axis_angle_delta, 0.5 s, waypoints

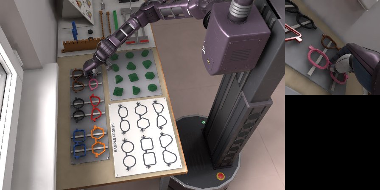R 585 -202 17, 0 0 -100, 100 0 0, 0, tips 13 33 105, 13 52 106, 5 37 62, -8 33 55, -18 33 50. Base. Camera 480 706 1119, -9 -57 -82, -99 15 1

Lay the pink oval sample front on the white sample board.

position: -0.2 0.3 2.6; rotation: -0.17 0.07 -0.98 0.5; gripper: 0.0; thumb: 0.0 0.7 -0.3; index: 0.2 -1.0 -0.3; middle: 0.0 0.0 -0.5; ring: 0.0 0.0 -0.3; little: 0.1 0.0 -0.3
